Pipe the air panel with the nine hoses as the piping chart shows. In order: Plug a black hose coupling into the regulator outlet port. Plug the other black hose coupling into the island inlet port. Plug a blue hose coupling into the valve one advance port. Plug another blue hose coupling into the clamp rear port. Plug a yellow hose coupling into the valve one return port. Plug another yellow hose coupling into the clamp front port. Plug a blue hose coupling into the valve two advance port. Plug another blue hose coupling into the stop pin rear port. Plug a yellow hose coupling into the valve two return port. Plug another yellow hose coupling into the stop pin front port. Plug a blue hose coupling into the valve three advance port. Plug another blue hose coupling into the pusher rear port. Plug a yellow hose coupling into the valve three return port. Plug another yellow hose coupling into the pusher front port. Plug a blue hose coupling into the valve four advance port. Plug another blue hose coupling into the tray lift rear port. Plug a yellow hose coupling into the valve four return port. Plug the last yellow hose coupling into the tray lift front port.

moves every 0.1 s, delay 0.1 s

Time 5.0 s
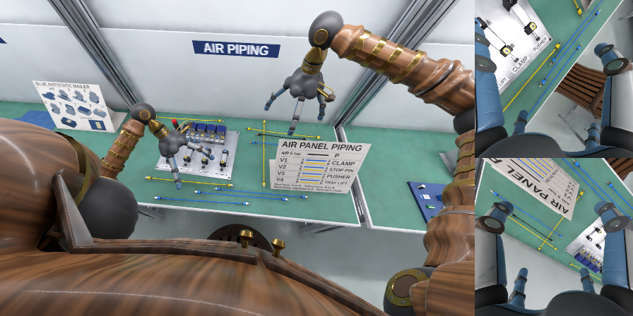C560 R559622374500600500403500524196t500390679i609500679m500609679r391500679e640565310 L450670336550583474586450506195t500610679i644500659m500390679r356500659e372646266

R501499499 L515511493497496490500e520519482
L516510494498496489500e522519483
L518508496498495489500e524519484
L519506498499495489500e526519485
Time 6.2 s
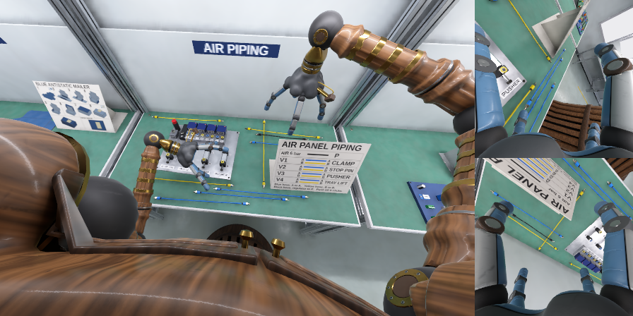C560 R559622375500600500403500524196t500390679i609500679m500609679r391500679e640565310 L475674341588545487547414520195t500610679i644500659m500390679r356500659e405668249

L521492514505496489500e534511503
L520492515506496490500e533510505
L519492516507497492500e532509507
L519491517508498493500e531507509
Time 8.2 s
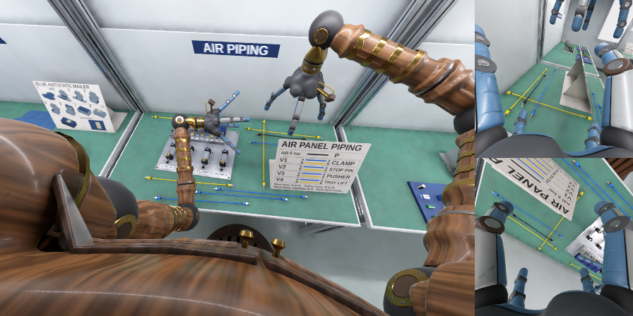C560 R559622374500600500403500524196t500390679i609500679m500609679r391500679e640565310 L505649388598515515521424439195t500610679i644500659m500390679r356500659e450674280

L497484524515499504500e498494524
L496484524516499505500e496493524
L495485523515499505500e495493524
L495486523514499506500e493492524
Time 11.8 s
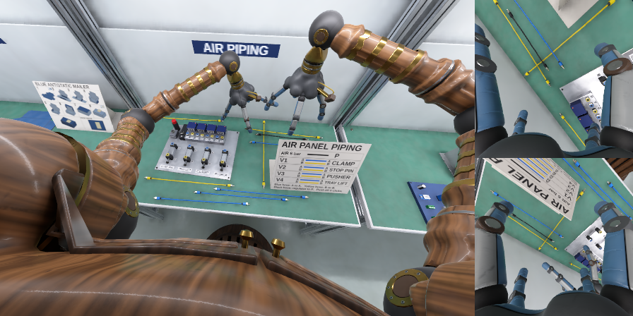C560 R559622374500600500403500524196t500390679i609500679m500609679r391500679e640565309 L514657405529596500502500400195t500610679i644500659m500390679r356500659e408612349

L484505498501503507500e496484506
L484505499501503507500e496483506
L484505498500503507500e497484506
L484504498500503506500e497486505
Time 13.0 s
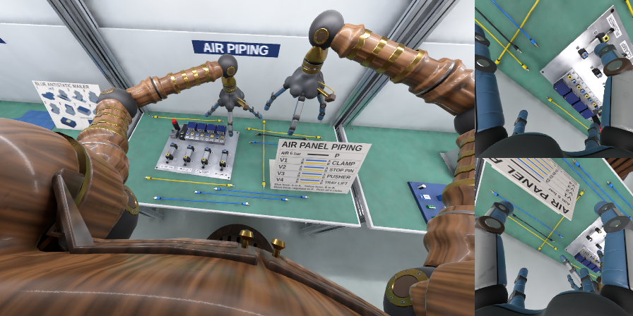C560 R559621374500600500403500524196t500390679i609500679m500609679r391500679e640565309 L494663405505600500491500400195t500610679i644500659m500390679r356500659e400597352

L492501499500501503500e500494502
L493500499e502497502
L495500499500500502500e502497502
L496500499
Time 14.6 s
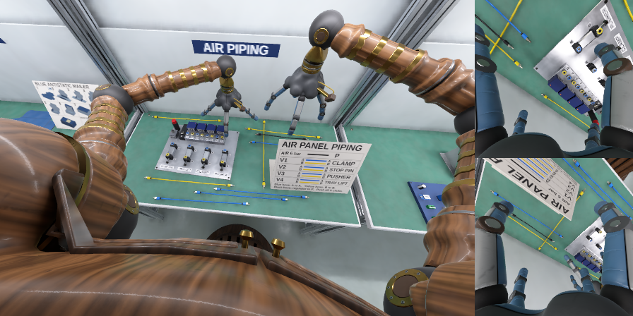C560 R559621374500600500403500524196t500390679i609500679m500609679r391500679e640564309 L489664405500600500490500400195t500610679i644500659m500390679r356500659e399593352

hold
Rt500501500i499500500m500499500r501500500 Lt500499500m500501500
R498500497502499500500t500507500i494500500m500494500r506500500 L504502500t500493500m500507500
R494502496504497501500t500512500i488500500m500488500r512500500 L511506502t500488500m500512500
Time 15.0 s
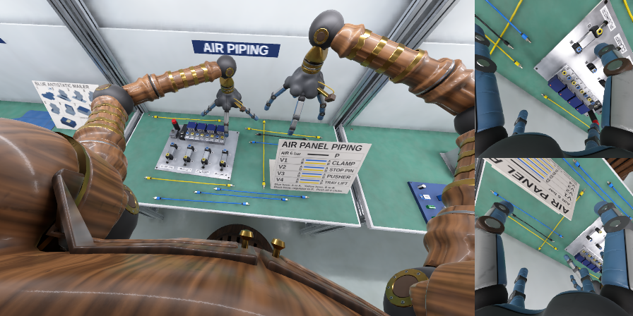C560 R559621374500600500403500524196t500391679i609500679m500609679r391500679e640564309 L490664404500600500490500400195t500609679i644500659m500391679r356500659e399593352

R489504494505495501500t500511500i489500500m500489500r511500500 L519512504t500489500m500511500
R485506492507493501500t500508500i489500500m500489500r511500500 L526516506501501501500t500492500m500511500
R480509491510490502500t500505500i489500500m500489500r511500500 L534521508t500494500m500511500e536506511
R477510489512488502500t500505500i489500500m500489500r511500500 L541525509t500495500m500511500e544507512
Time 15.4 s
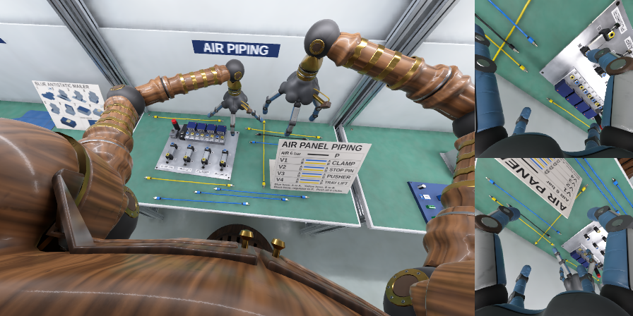C560 R552625372497599512401496512167t500406679i592500679m500592679r408500679e641568308 L501672408499600499489499401167t500594679i644500659m500408679r356500659e411596356

R475511488513488502500t500506500i489500500m500489500r511500500 L544527510t500494500m500511500e548511510
R474511487514488503500t500507500i489500500m500489500r511500500 L544528510t500493500m500511500e549512507
R474511488514488503500t500508500i489500500m500489500r511500500 L544528511t500492500m500511500e551511505
R475511488513487502500t500508500i489500500m500489500r511500500 L544528511t500492500m500511500e553511502
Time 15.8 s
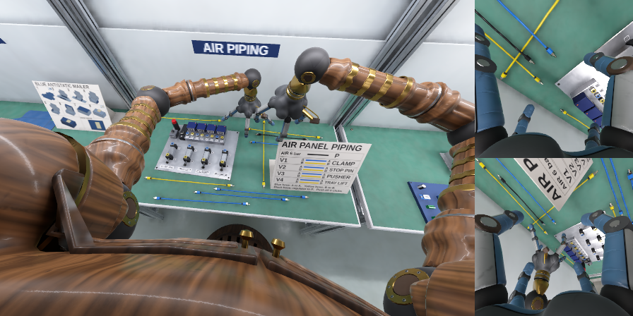C560 R540630367490595531401492492145t500414679i579500679m500579679r421500679e642574306 L520685414499600499489499401145t500586679i644500659m500421679r356500659e432601360

R474512489513487502500t500509500i489500500m500489500r511500500 L539525510t500492500m500512500e549509500
R474512489513488503500t500509500i489500500m500489500r511500500 L533521508t500492500m500512500e543506498
R473511488514488503500t500509500i488500500m500488500r512500500 L525516506t500492500m500512500
R473511488514487503500t500509500i488500500m500488500r512500500 L518510504t500492500m500512500
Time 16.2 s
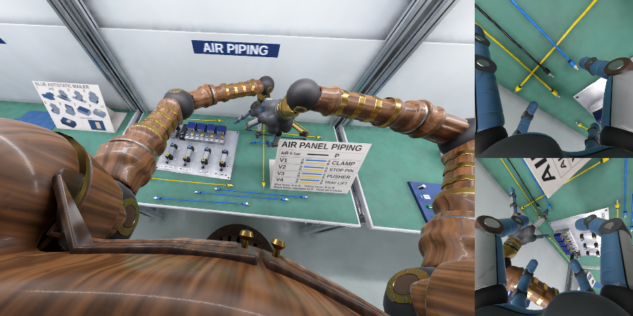C560 R528635363480586546404493472121t500425679i565500679m500565679r435500679e642581305 L535695418499600499489499401120t500575679i644500659m500435679r356500659e451603360

R474512488513487502500t500510500i488500500m500488500r512500500 L510505502t500492500m500512500
R474512489513488502500t500512500i487500500m500487500r513500500 L503501500501501499500t500489500m500512500
R473512489513488503500t500512500i487500500m500487500r513500500 Lt500488500m500513499
R474513490513487503500t500512500i494500500m500494500r506500500 Lt500488500m500513494
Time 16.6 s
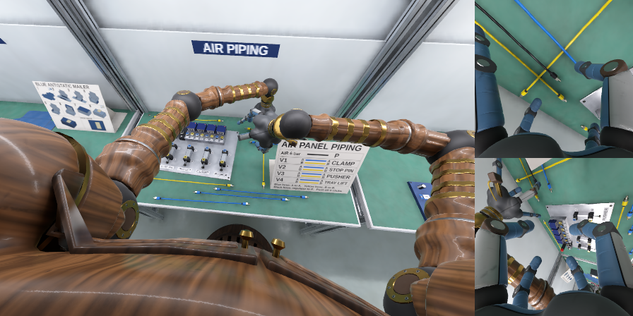C560 R516640359467575557412497453091t500439679i550500679m500550679r450500679e642591303 L538697419499600500489500401093t500563679i644500659m500450679r356500659e454604360

R475513490514487502500t500513500i495500500m500495500r505500500e500522491 Lt500487499m500512489
R475512489514488502500i498500499m500498499r502500499e499522492 Lt500487500m500511486
R474512489513488503500t500508497i485500495m500485495r515500495 Lt500487496m500511490
R474513490513488503500t500503500i499500500m500498500r502500500 Lt500488491m500511494
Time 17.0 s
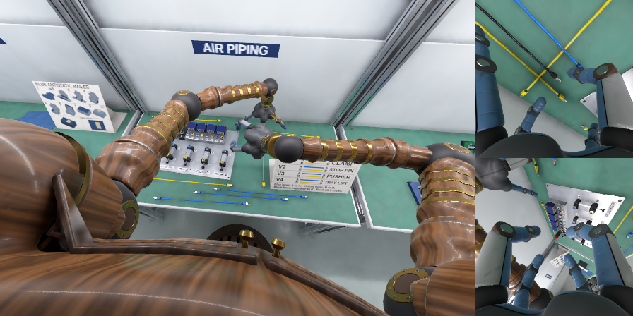C560 R504645355453561563423506437071t500453679i543500678m500543678r457500678e641601300 L538697419500600500489500401061t500546678i644500659m500466665r356500659e454604360

R477512491512489502500t500505499i495500499m500495499r505500499 Lt500489487m500511498
R481510492510490501500t500498501i506500502m500506502r494500502 Lt500489488m500511499
R486508494508492501500t500501500 Lt500489493m500505500
R490506496506495501500 Lm500505500
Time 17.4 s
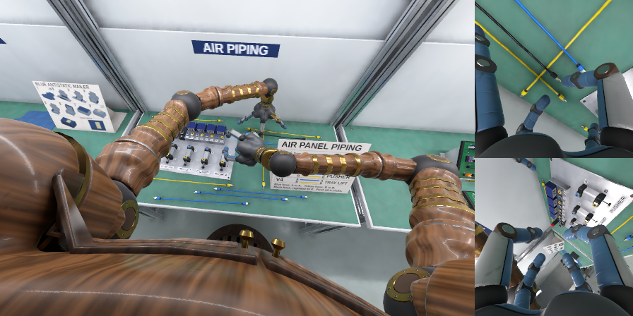C560 R496649352442550564433515428069t500454678i543500678m500543678r457500678e639609297 L538697419500600500489500401034t500531664i644500659m500478663r356500659e454604360

R494503497503497501500 Lt500495499
R497501498 Lt500496500
Lt500496500
Lt500494500
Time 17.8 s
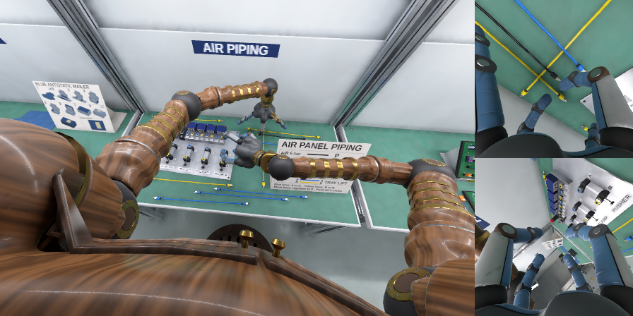C560 R494650351440548564434516426069t500456678i544500679m500544679r456500679e639611296 L538697419500600500489500401026t500526663i644500659m500480663r356500659e454604360

Lt500499499m500501499
Lt500497498i499500500m500505497r501500500
L499499499t500499500i501500498m500501500r498500498
R499499499 Lt500497499i501500499m500503498r499500499
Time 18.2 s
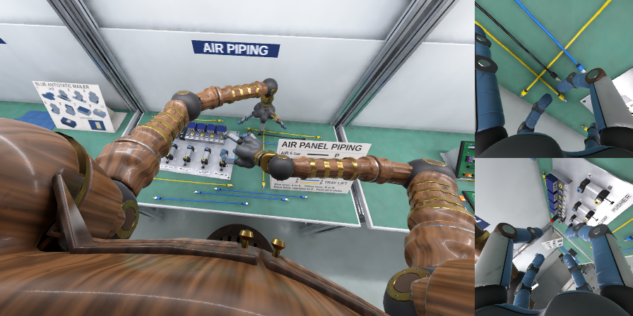C560 R494650351440548564434516426069t500456678i545500679m500544679r456500679e639611296 L538697419500600500489500401019t500521662i641500662m500483661r358500661e454604360

Lt500499501i506500494m500497501r495500495
L499499499t500499501i505500496
Li505500496
Li505500496m500499501r497500497
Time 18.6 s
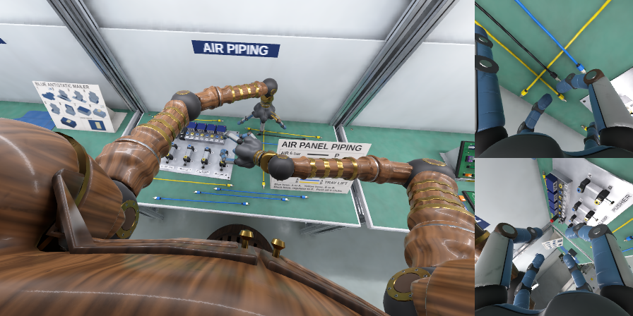C560 R494650351440548564434516426069t500456678i545500679m500544679r456500679e639611296 L538697419500600500489500401020t500520663i644500659m500480662r358500661e454604360

L499499499i502500498r497500497 B501500498
Lr497500497 B504500486
Lr497500497 B508499468
Lr497500497 B512498455
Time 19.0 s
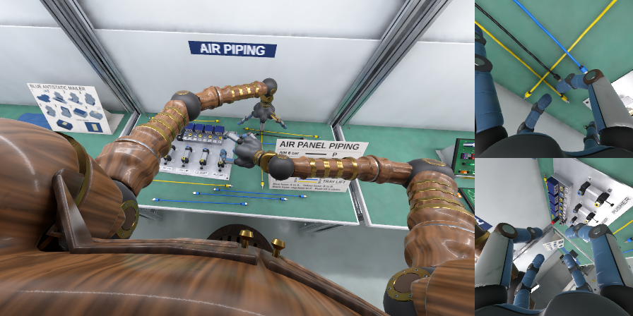C560 R494650351440548564434517426069t500456678i545500679m500544679r455500679e640611296 L538697419500600500489500401020t500520663i646500658m500480663r360500663e455604360

Lr494500495 B513498451
B511499456
Lr493500493 B508499470
Lr497500497
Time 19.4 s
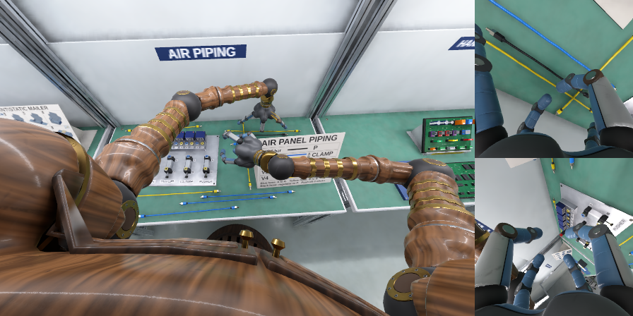C561 R494650351440548564434516426069t500456678i545500679m500544679r455500679e638610295 L537697418499600500489500401020t500520663i646500657m500480663r355500659e453604359

Lr498500498
hold
Lr496500496
hold
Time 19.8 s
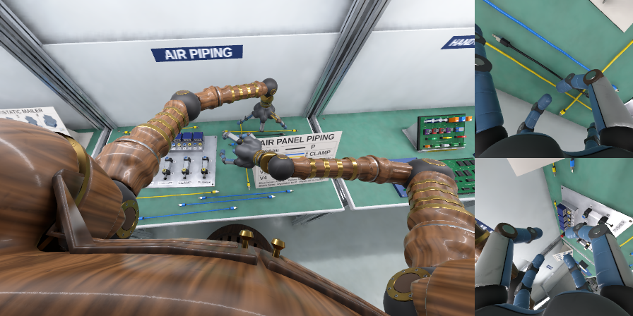C560 R494650351440548564434516426069t500456678i545500679m500544679r455500679e640611296 L538697419500600500489500401020t500520663i646500657m500480663r356500660e454604360

hold
Lr496500496
hold
hold
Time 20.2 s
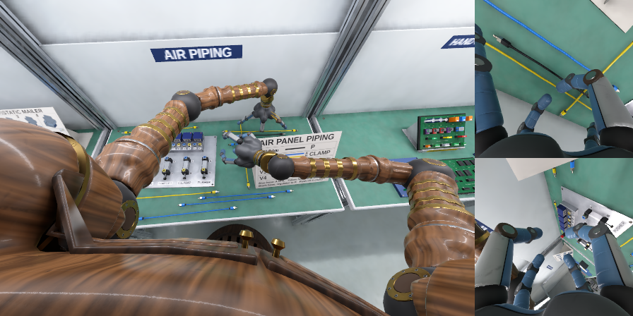C560 R494650351440548564434516426069t500456678i545500679m500544679r455500679e639611296 L538697419500600500489500401020t500520663i646500657m500480663r357500660e454604360

L498514499
L498529499
L498535498
L497532498
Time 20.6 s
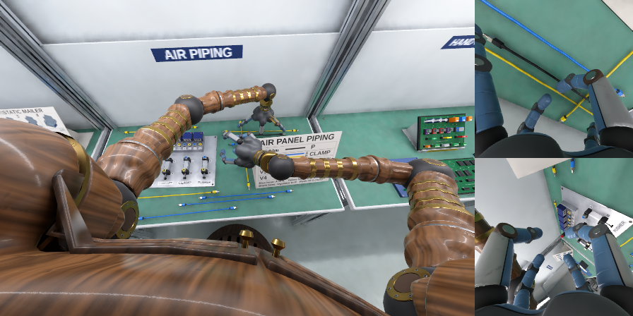C560 R494650351440548564434516426069t500456678i545500679m500544679r455500679e639611296 L537707419500600499489499401020t500520663i646500657m500480663r357500660e457609358

L497526498e510510494
L498519499e510506495
L499514499e510506495
L499512498e510506495
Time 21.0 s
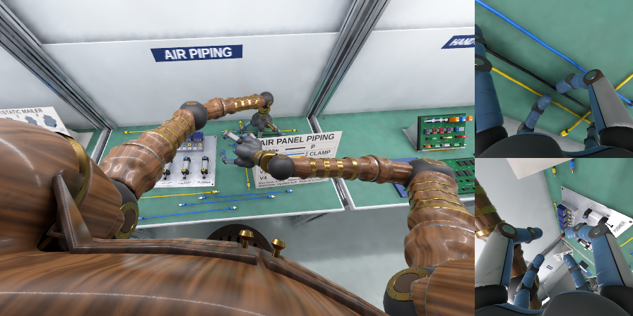C560 R494649351440548564434516426069t500456678i545500679m500544679r455500679e639610296 L536717419500600500489500401020t500520663i646500657m500480663r357500660e460613356

L500506499
hold
hold
Lt500497500m500502501r497500497
Lt500495500m500504501
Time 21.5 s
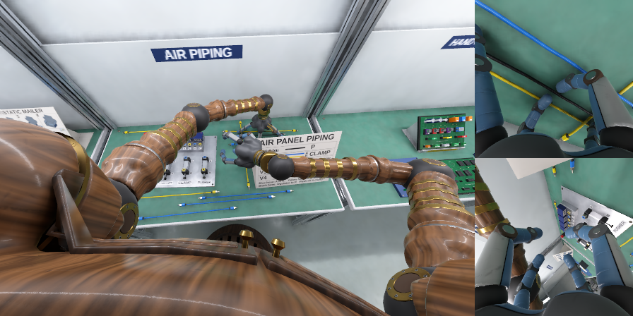C560 R494650351440548564434516426069t500456678i545500679m500544679r455500679e639611296 L537719419500600500489500401019t500520663i646500657m500481662r357500660e461614355

Lt500495500
Lt500495500m500505500
Lt500495500m500505500
Lt500495500m500505500
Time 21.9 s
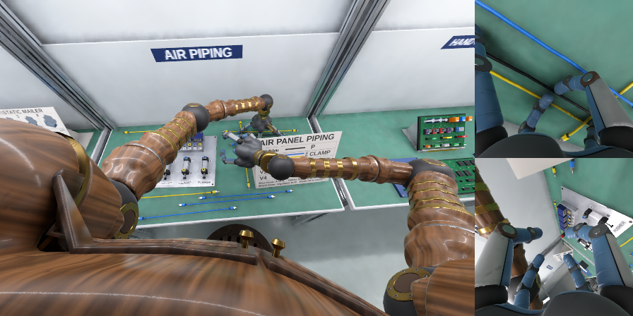C560 R494650351440548564434516426069t500456678i545500679m500544679r455500679e639611296 L537719419500600501489500401008t500513663i646500657m500485663r358500661e460614355

Lt500495500m500505500
Lt500495500m500505500
Lt500494499m500501499
Lt500496499
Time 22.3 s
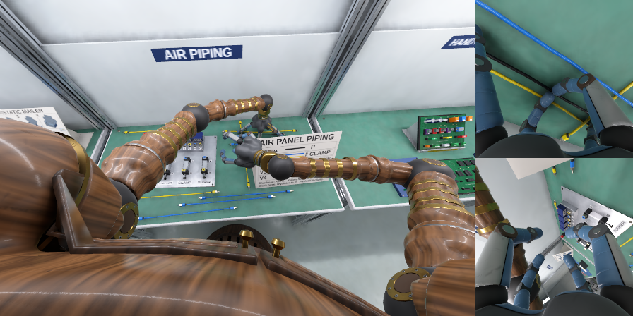C560 R494650351440548564434516426069t500456678i545500679m500544679r455500679e639611296 L537719419500600501489501401001t500509664i646500657m500488664r358500661e460614355

Lt500492493i497500503m500513491r498500498
Lt500487487i493500506m500523482r501500501
Lt500482482i493500506m500529473r505500504
Li492500506m500527475r507500505
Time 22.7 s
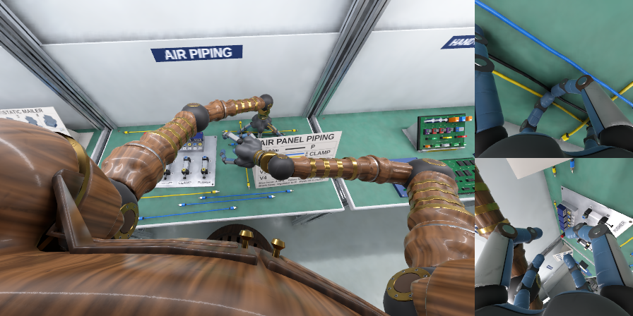C560 R494650351440548564434516426069t500456678i545500679m500544679r455500679e639611296 L537719419500600500489500401000t500506662i642500661m500490663r360500663e461614355

Lt500484485i492500506m500526476r508500506
Lt500482483i492500506r508500506
Li492500506m501527475r508500505
Li492500505r506500504
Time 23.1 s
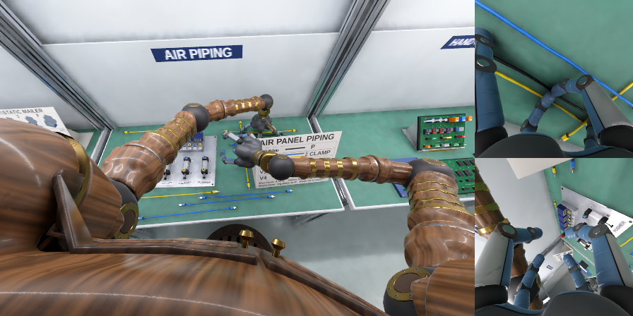C560 R494650351440548564434516426069t500456678i545500679m500544679r455500679e639611296 L537719419500600500488500401000t500507664i636500666m499490663r364500666e461614355

Li492500505r506500504
Li492500505r508500505
Li492500505
hold
Li492500505r508500505
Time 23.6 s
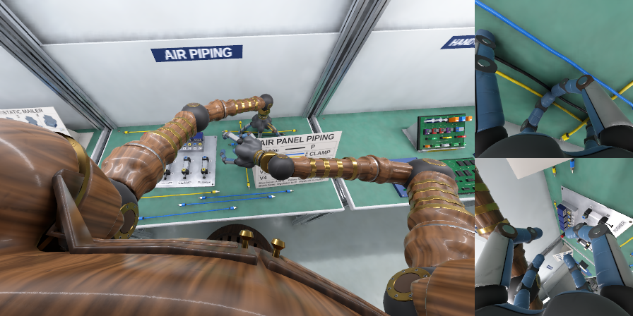C560 R494650351440548564434516426069t500456678i545500679m500544679r455500679e639611296 L537718419500600500489500401000t500507664i634500667m499490663r366500667e461614356

Li492500505r508500505
hold
Li492500505r508500505
hold
Lr508500505
Li492500505
L499499499
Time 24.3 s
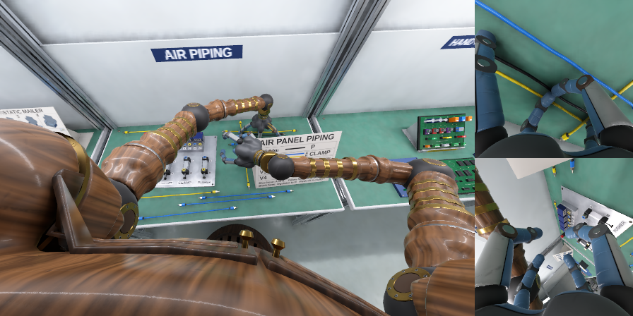C560 R494650351440548564434516426069t500456678i545500679m500544679r455500679e639611296 L537718419500600500489500401000t500507664i633500667m499490663r367500668e461614356

L499494499
L498485499i492500505r508500505
L498474499i492500505r508500505
L499463499i491500505r507500504e491484508
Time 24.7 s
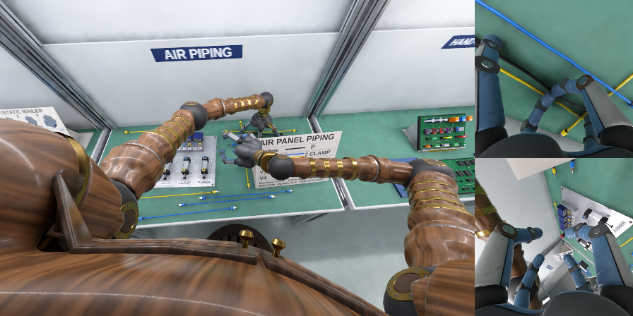C560 R494650351440548564434516426069t500456678i545500679m500544679r455500679e639611296 L536712419500600500489500401000t500507664i625500673m499490663r376500673e457611356

L500458498e491481508
L500459499i496500502r502500501e494482507
L499464499i498500501r501500500e496485506
L499470499i498500500r501500500e498487505
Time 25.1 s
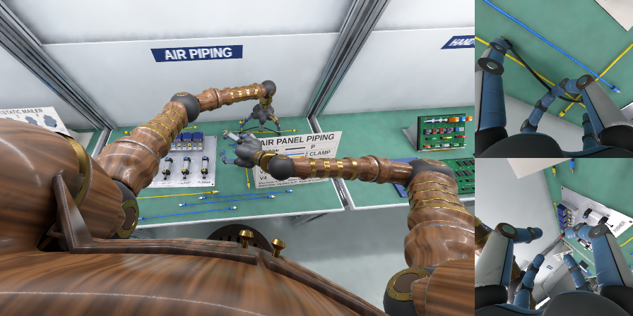C560 R494650351440548564434516426069t500456678i545500679m500544679r455500679e639611296 L536695419500600501489501401000t500507664i618500676m499490663r380500676e451604360

L500476498r502500500e500489503
L500482499i498500500r503500501
L499488499r503500501
L499493499
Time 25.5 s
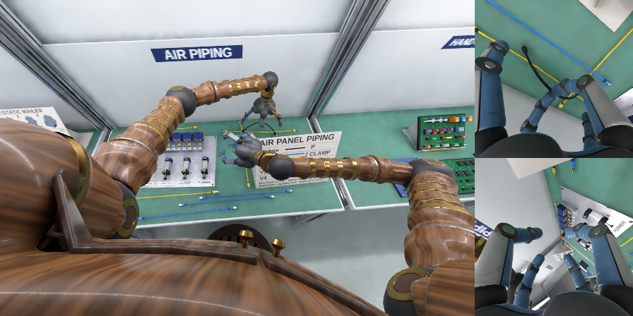C560 R494650351440548564434516426069t500456678i545500679m500544679r455500679e639611296 L536687419500600500489500401000t500507664i615500677m499490663r383500676e450600362

hold
hold
hold
hold
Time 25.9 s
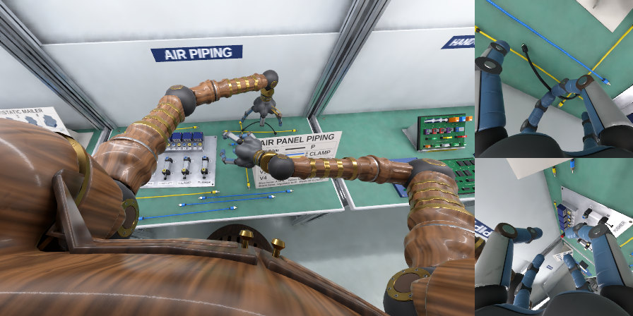C560 R494650351440548564434516426069t500456678i545500679m500544679r455500679e639611296 L536687419500600500489500401000t500507664i615500677m499490663r384500677e450600362

hold
hold
hold
hold
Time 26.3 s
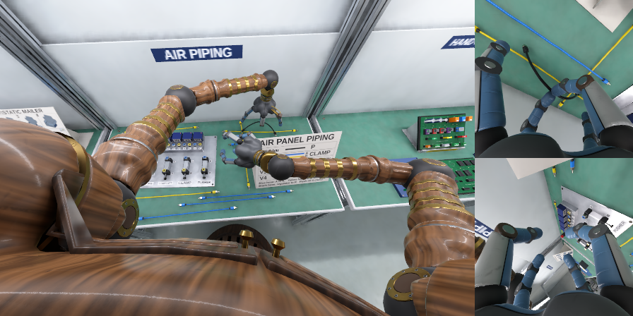C560 R494650351440548564434516426069t500456678i545500679m500544679r455500679e639611296 L536687419500600500489500401000t500507664i615500677m499490663r384500677e450600362

hold
hold
hold
hold
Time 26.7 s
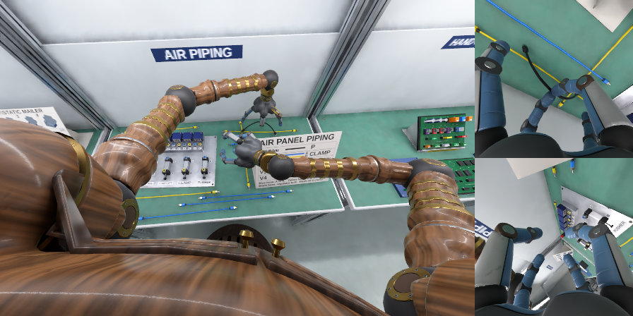C560 R494650351440548564434516426069t500456678i545500679m500544679r455500679e639611296 L536687419500600500489500401000t500507664i615500677m499490663r384500677e450600362

hold
hold
hold
hold
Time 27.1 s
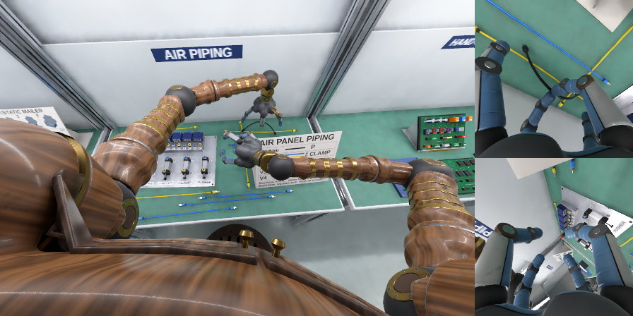C560 R494650351440548564434516426069t500456678i545500679m500544679r455500679e639611296 L536687419500600500489500401000t500507664i615500677m499490663r384500677e450600362

hold
hold
hold
hold
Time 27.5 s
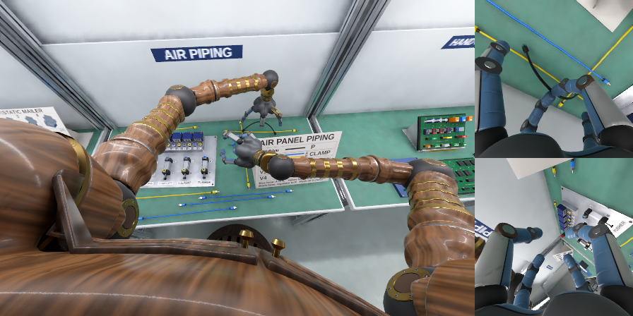C560 R494650351440548564434516426069t500456678i545500679m500544679r455500679e639611296 L536687419500600500489500401000t500507664i615500677m499490663r384500677e450600362

hold
hold
hold
hold
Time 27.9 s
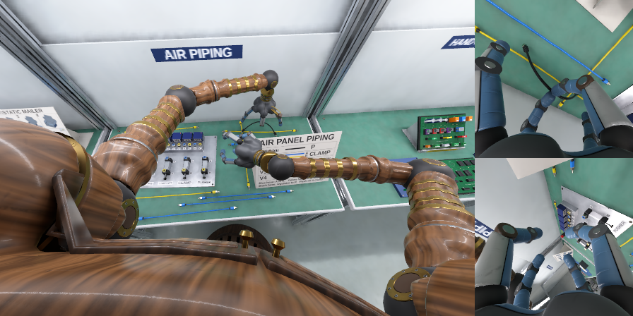C560 R494650351440548564434516426069t500456678i545500679m500544679r455500679e639611296 L536687419500600500489500401000t500507664i615500677m499490663r384500677e450600362

hold
hold
hold
hold
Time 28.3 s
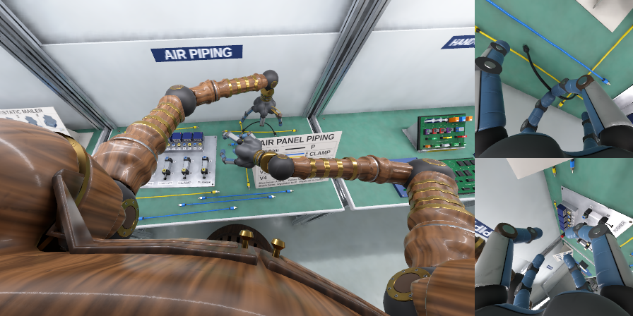C560 R494650351440548564434516426069t500456678i545500679m500544679r455500679e639611296 L536687419500600500489500401000t500507664i615500677m499490663r384500677e450600362

hold
hold
hold
hold
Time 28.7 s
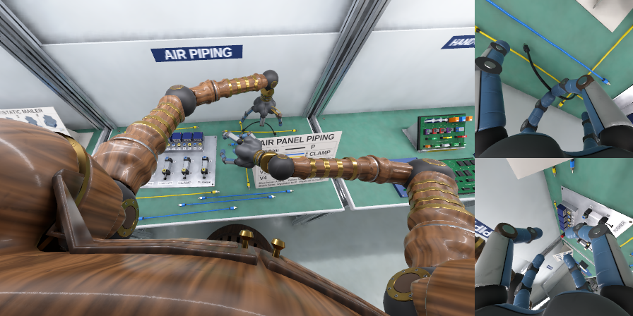C560 R494650351440548564434516426069t500456678i545500679m500544679r455500679e639611296 L536687419500600500489500401000t500507664i615500677m499490663r384500677e450600362

hold
hold
hold
hold
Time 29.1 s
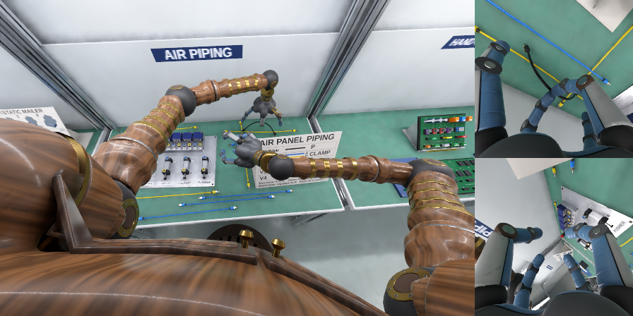C560 R494650351440548564434516426069t500456678i545500679m500544679r455500679e639611296 L536687419500600500489500401000t500507664i615500677m499490663r384500677e450600362

hold
hold
hold
hold
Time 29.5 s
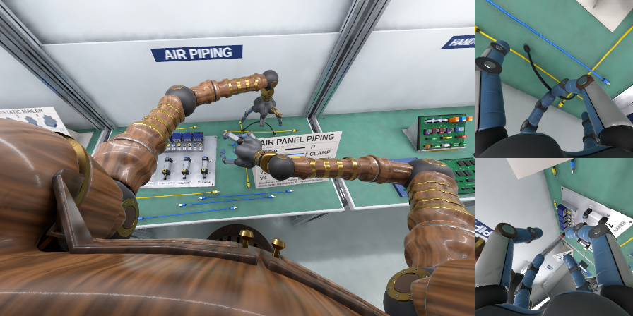C560 R494650351440548564434516426069t500456678i545500679m500544679r455500679e639611296 L536687419500600500489500401000t500507664i615500677m499490663r384500677e450600362

hold
hold
hold
hold
